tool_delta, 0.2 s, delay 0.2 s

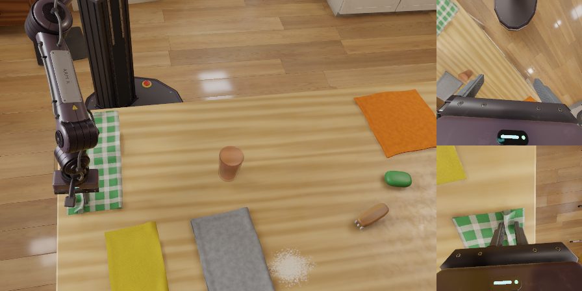R -277 1086 581, -7 100 -1, -99 -7 -16, 22. L 162 671 1056, 0 100 0, 55 0 83, 110. Camera 1101, 8 80 59, 100 -10 0

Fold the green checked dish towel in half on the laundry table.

R500494501495500499492 L500500500500500500500
